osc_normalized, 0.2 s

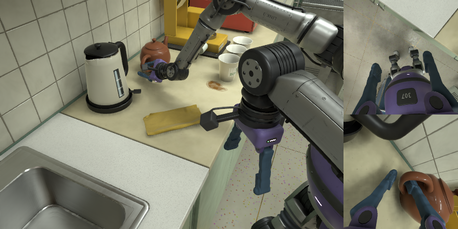R 482 -776 47, 45 -83 -33, -51 -54 67, 20. L 443 -40 224, 0 0 -100, 0 -100 0, 100. Camera 687 244 623, -25 -74 -62, -95 31 0

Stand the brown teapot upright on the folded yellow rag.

[0.000, 0.000, 0.000, 0.000, 0.000, 0.000, 0.98, 0.000, 0.000, 0.000, 0.000, 0.000, 0.000, -1.00]
